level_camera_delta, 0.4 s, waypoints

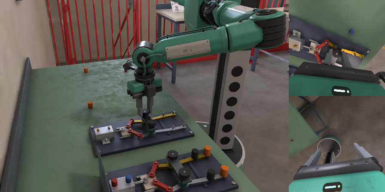R -87 253 1712, 1 100 0, 3 0 100, 110. L 0 472 780, 0 100 0, 86 0 52, 29. Base. Camera 1397, 0 47 88, 100 0 0

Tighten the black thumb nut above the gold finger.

R500500500500500500500 L500500500500607500471
